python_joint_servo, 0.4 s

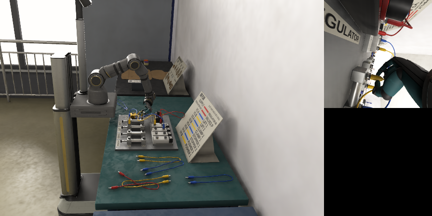R joints 2 56 19 105 111 -99 -72, 353 -89 68, -68 -55 -49, 50 -83 25, 4, tips 8 26 90, 16 47 92, 5 38 53. Torso joints 593. Base. Camera 295 -1745 832, 11 92 -39, 99 -9 6
arm.servo_j([0.034, 0.986, 0.337, 1.832, 1.940, -1.721, -1.254])
arm.gripper.move(0.004)
arm.move_thumb(0.008, 0.026, 0.090)
arm.move_index(0.016, 0.047, 0.092)
arm.move_middle(0.005, 0.038, 0.053)
torso.move(0.593)
base.move(0.000, 0.000, 0.000)

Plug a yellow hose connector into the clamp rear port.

arm.servo_j([0.034, 0.985, 0.338, 1.833, 1.940, -1.720, -1.253])
arm.gripper.move(0.016)
arm.move_thumb(0.013, 0.020, 0.090)
arm.move_index(0.014, 0.058, 0.091)
arm.move_middle(0.005, 0.037, 0.059)
